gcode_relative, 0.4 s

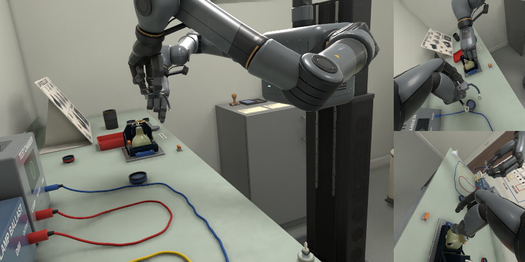R 523 -133 122, 21 -2 -98, 36 93 6, 18, tips 17 23 124, 26 70 125, 6 44 75, -13 40 67. L 585 48 227, 0 1 -100, -17 98 1, 15, tips 17 -31 123, 25 -62 125, 6 -62 124, -14 -43 56. Base. Camera 794 788 322, -38 -89 -26, -90 42 -10

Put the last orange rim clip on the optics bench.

T1 G91 G1 X80.8 Y-34.1 Z13.0 A1.1 B8.6 C0.3 S17.7
T2 G91 G1 X0.0 Y0.0 Z0.0 A0.0 B0.0 C0.0 S0.5
